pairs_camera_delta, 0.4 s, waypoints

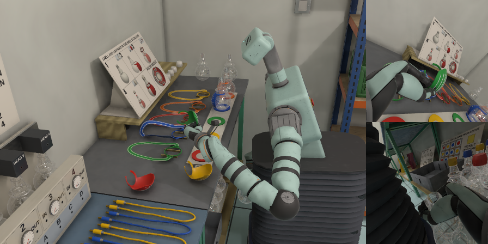R 372 352 1922, 37 75 -55, -92 21 -32, 0, tips 13 33 103, 19 40 105, 5 46 103. L 50 10 1383, 27 -34 90, 96 9 -25, 0, tips 12 -31 104, 20 -38 104, 5 -41 105. Base. Camera 1596, -5 -88 -47

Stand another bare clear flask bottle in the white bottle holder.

R: position x=+5 y=+0 z=-3 rotation rx=-0.1 ry=+0.0 rz=+0.0 thumb thumb_x=+2 thumb_y=+7 thumb_z=-2 index index_x=-2 index_y=-6 index_z=-3 middle middle_x=+0 middle_y=+0 middle_z=+0 | L: position x=-1 y=+0 z=+0 rotation rx=-0.1 ry=-0.5 rz=+0.1 thumb thumb_x=+5 thumb_y=-23 thumb_z=-10 index index_x=-5 index_y=+13 index_z=-6 middle middle_x=-1 middle_y=+10 middle_z=-6 | base forward=+0 left=+0 turn_left=+0.1
